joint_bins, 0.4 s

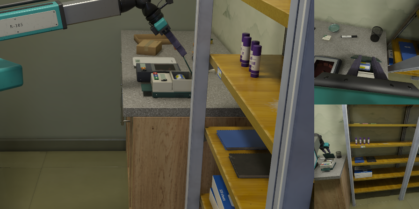R joints -59 99 193 -10 -61 16, 528 726 1095, 45 45 -77, 71 -70 0, 40. Torso joints 668. Camera 1716 -837 1572, -60 72 -34, 76 65 3

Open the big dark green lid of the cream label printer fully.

131 130 171 133 118 122 74 128
